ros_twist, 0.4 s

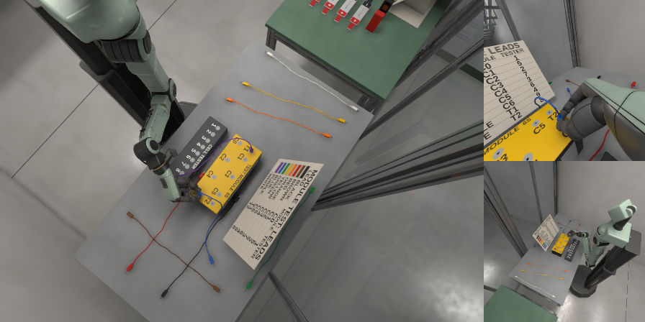R 464 -202 124, 60 40 -69, 57 -82 1, 0, tips 20 45 148, 22 71 151, 8 54 75, -13 52 67. Base. Camera 682 -191 1289, -14 17 -98, 76 65 0

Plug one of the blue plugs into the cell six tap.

twist: {linear: {x: -0.003, y: 0.007, z: -0.028}, angular: {x: 0.00, y: 0.00, z: 0.00}}
gripper: {position: 0.000}
thumb: {thumb_x: 0.000, thumb_y: 0.000, thumb_z: 0.000}
index: {index_x: 0.000, index_y: 0.000, index_z: 0.000}
middle: {middle_x: 0.000, middle_y: 0.000, middle_z: 0.000}
ring: {ring_x: 0.000, ring_y: 0.000, ring_z: 0.000}
cmd_vel: {linear: {x: 0.000, y: 0.000}, angular: {z: 0.000}}
